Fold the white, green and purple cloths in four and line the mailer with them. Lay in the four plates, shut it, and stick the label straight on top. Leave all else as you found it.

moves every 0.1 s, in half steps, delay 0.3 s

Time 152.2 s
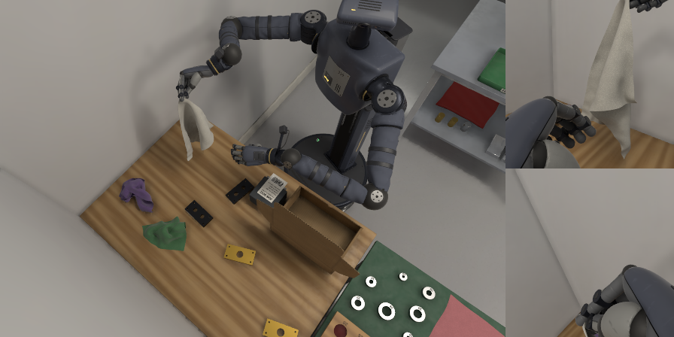C564 R427731430466549420406483530000t511552623i521550626m501551626r488547622l473549610e462749533 L474787414456566560590534528051t515486624i521421626m504420625r487420621l473418609e589776357

hold
hold
hold
hold
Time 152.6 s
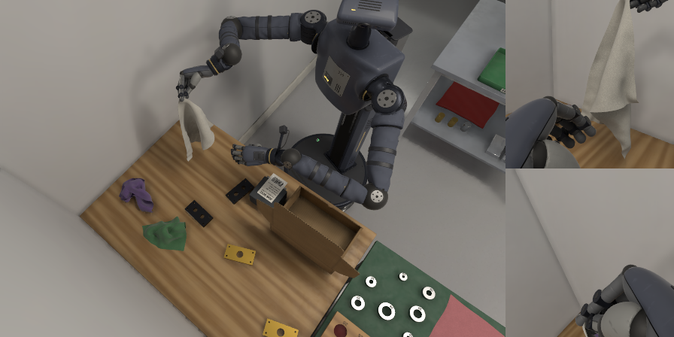C564 R427731430466549420406483530000t511552623i521550626m501551626r488547622l473549610e462749533 L474787414456566560590534528051t515486624i521421626m504420625r487420621l473418609e589776357

R501500498500502500500 L500498503503498500500
R501500498500504500500 L502498507506494500500
R501500498500506500500 L504496511511488499500
R500500497500510500500 L503496515517484499500
R500500497500512500500 L503494518518480500500
R503500497500512500500 L503496518518478500500
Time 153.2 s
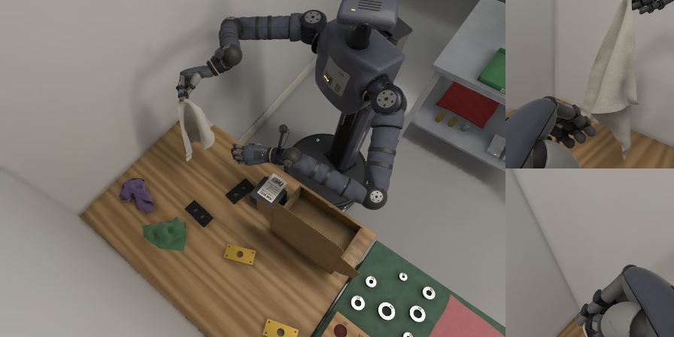C564 R427731430464549421407483532000t511552623i521550626m501551626r488547622l473549610e462749532 L475786415453564561588532534051t515486624i521421626m504420625r487420621l473418609e590779358

R501500496500510500500 L501496517518478500500
R500500497500510500500 L499496517517480501500
R498500499500512500500 L499496517519480503500
R500500497500512500500e500490482 L497496516517480504500
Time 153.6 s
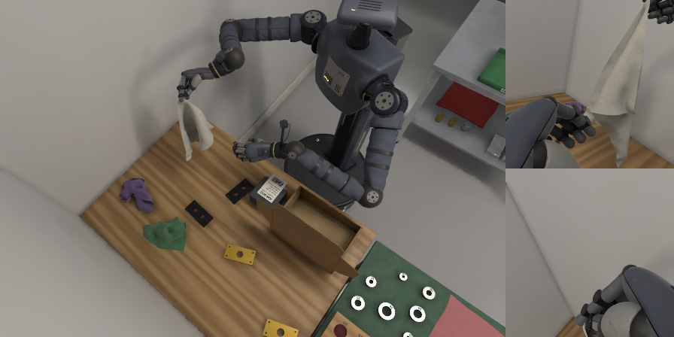C564 R427731429457549424410483540000t511552623i521550626m501551626r488547622l473549610e462748528 L475785419444555562582526551051t515486624i521421626m504420625r487420621l473418609e589791365

R498500496500510500500 L496496515517478504500
R500500497500510500500 L494496513516478506500
R500500497500510500500 L492498512516478506500
R500500497500510500500 L491498511513480506500
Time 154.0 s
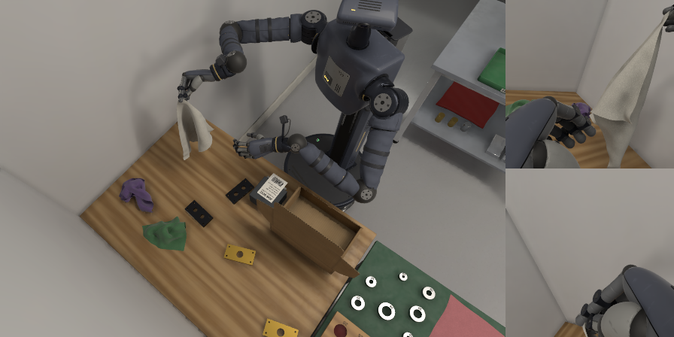C564 R426731429451549428413483547000t511552623i521550626m501551626r488547622l473549610e462747524 L474784422434546559572520566051t515486624i521421626m504420625r487420621l473418609e588802374

R500500497500510500500 L491496511515480507500e488534555
R501500496500510500500 L490498512515478507500e488534558
R500498497500510500500 L490498512514478509500
R500498497500510500500 L488498511514478509500
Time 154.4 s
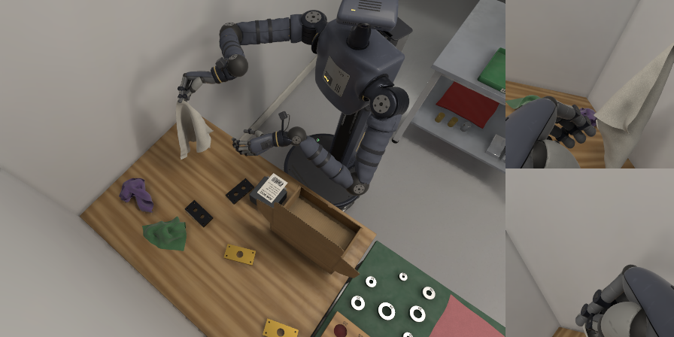C564 R426731428446549432417483553000t511552623i521550626m501551626r488547622l473549610e462746520 L472782424423536552560514579051t515486624i521421626m504420625r487420621l473418609e585810386

R500498497500510500500 L488498511515478510500e486524557
R500500497500510500500 L487500510514478512500e484514541
R500500497500510500500 L487500510514478512500e483510533
R498500496500508500500 L487500510514478512500e482508534
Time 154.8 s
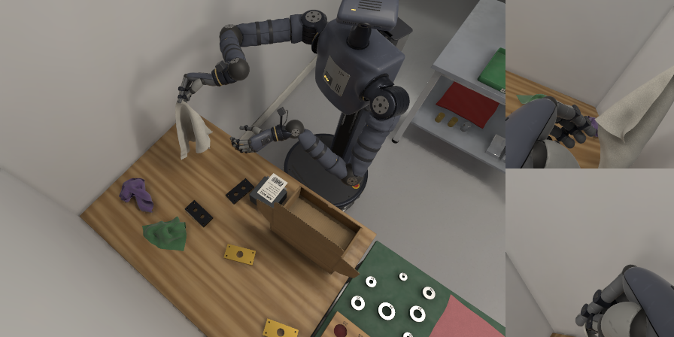C564 R426731428441549436421483559000t511552623i521550626m501551626r488547622l473549610e463745516 L469782426413526542546509589051t515486624i521421626m504420625r487420621l473418609e583817399

R500500494500508500500 L485498508511478512500e482510543
R500500497500508500500 L486498507511480512500
R501500498500506500500 L488500505508486509500
R501498498500504500500 L493500502505490507500
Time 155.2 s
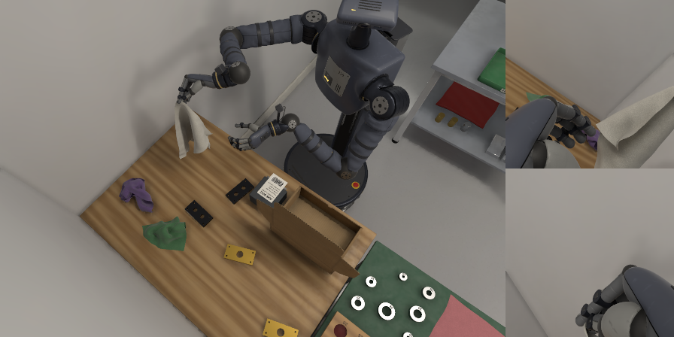C564 R425731427437549440425483564000t511552623i521550625m501551626r488547622l473549610e463744512 L465781427405514529530503595051t515486624i521421626m504420625r487420621l473418609e579819407

L497500500
hold
hold
hold
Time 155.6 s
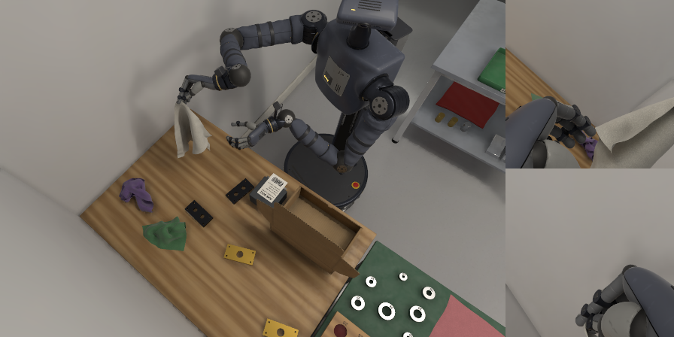C564 R425731427435549442427483567000t511552623i521550625m501551626r488547622l473549610e463744511 L464781427403508522522500598051t515486624i521421626m504420625r487420621l473418609e577820414

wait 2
L496498502500496500500t500499500i500502500m500502500r500505500l500505500
L490498502500490500500t500491499i500504499
L480498502500480500500t500496500i500504500m500503500r500503500l500503500e466490521
L473498501502474501500t500493499i500504499r500502500l500501500e450482516
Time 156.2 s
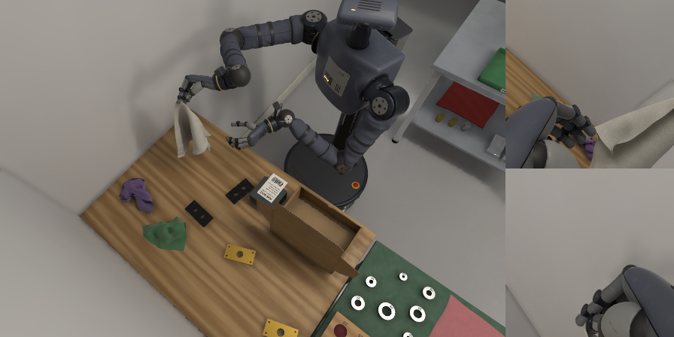C564 R425731427435549442428483567000t511552623i521550625m501551626r488547622l473549610e463744511 L464781427403508522522500598050t515486624i521421626m504420625r487420621l473419609e577820415

L467496499502472501500t501484497i500510499m500506499r500501500e444476510
L466498497500476500500t500497500i500503500m500502500e444472505
L464498496499482502500t500506501i500498500e450470494
L467498493500488500500i500495501e455470485
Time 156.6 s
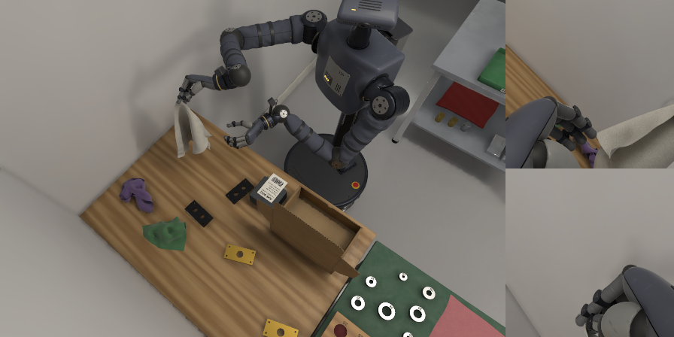C564 R425731427435549442428483567000t511552623i521550625m501551626r488547622l473549610e463744511 L459780427401508507507500600039t515478624i521426625m504424625r487425622l473423609e568817418

L469498490500492500500e460468479
L469498490500494500500e463468479
L469498490500496500500e466468479
L471498491500496500500e468468479
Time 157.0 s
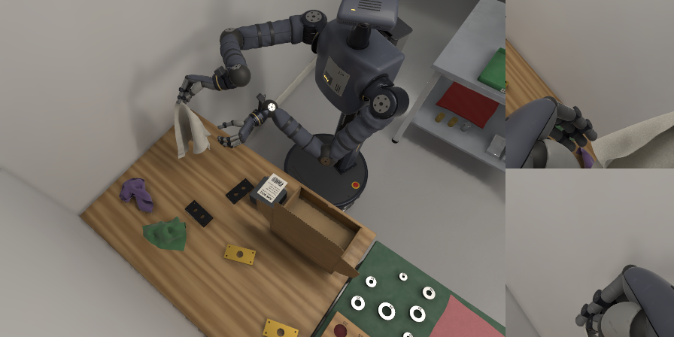C564 R425731427435549442428483567000t511552623i521550625m501551626r488547622l473549610e463744511 L451780425400507494494500600039t515480624i521426625m504426625r487425622l473423609e558810416

L479500490e477474481
L488500495e486484486
Le494492492
L500500500
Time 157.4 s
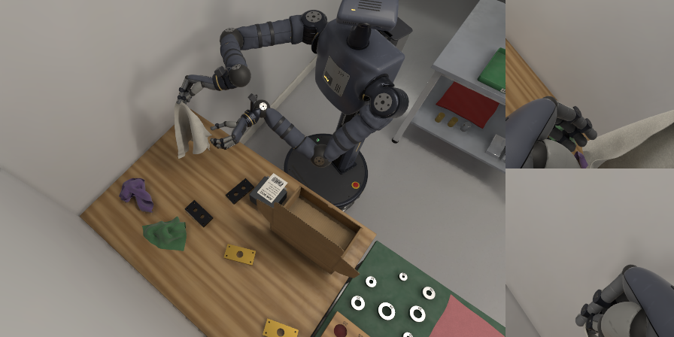C564 R425731427435549442428483567000t511552623i521550625m501551626r488547622l473549610e463744511 L445780423401506490490500600040t515481624i521426626m504426625r487425622l473423609e551804412

hold
hold
Lt500496500i500505500m500504500r500504500l500505500
Lt500495500i500506500m500505500r500505500
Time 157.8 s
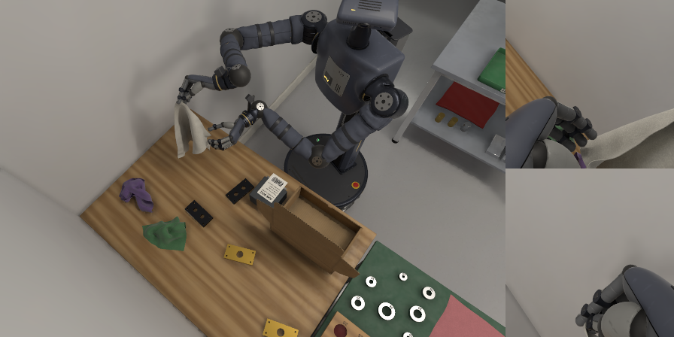C564 R425731427435549442428483567000t511552623i521550625m501551626r488547622l473549610e463744511 L444780423401507491491500600040t515481624i521426626m504426625r487425622l473423609e550803411

Li500506500m500505500r500505500l500505500
Lt500496500i500506500m500505500r500505500l500505500
Li500506500m500505500r500505500l500505500
Lt499497501i500507500m500505500r500505500l500505500
Lt499497500i500507500m500505500r500505500l500505500
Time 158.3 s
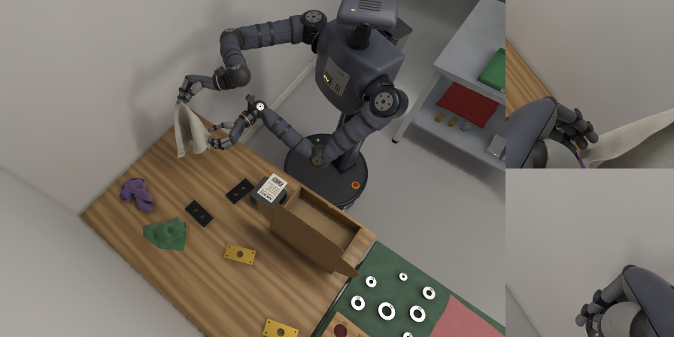C564 R425731427435549442428483567000t511552623i521550625m501551626r488547622l473549610e463744511 L444780423401507491491500600030t515476624i521432626m504431625r487430622l472429609e551803411

Lt500495500i500507500m500505500r500505500l500505500
Lt500494500i500507500m500505500r500505500l500505500
Li500507500m500505500r500505500l500505500
Lt500495500i500506499m500505500r500505500l500505500
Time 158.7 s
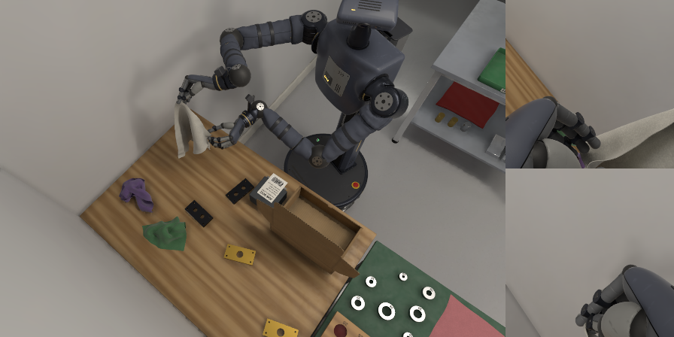C564 R425731427435549442428483567000t511552623i521550625m501551626r488547622l473549610e463744511 L444780423401507491491500600019t515473625i521441626m504437625r487437622l472435609e551803411

Lt500494500m500506500r500505500l500505500
Lt500494500m500506500r500505500l500505500
Lt500494500m500505500r500505500l500504500
Lt500494499i500504499m500506499r500505500l501505500
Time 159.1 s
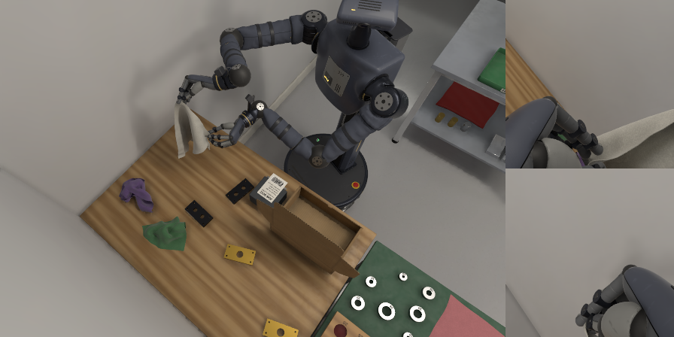C564 R425731427435549442428483567000t511552623i521550625m501551626r488547622l473549610e463744511 L444780423401507491491500600005t515466625i521449626m504444626r487443622l472442609e551803411

Lt500493500m500505500r500505500l501505500
Lt500493500r500504500
Lt500492498i499503499m500502499
Lt502481492i498510496m501506496l500501500
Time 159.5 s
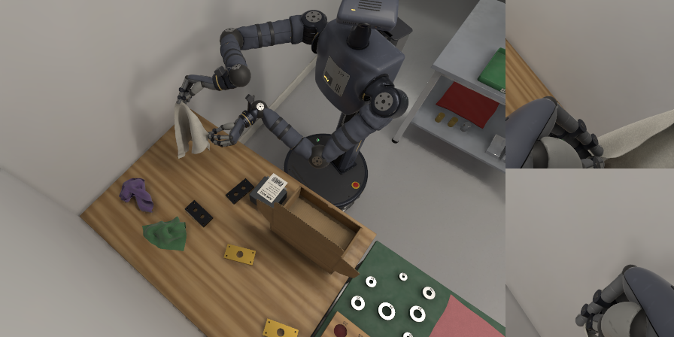C564 R425731427435549442428483567000t511552623i521550625m501551626r488547622l473549610e463744511 L444780423401507491491500600000t515461625i521449626m504451626r487450622l472448609e551803411

Lt503469487i498518493m501509495
Lt504466485i498519491m501510495
hold
Li499520491
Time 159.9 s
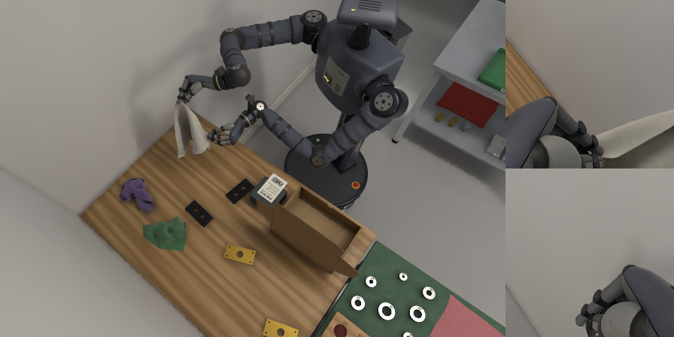C564 R425731427435549442428483567000t511552623i521550625m501551626r488547622l473549610e463744511 L444780423401507491491500600000t515458625i521449626m504452626r487453622l473451609e551803411

Lt503472486
Lm502505497
hold
hold
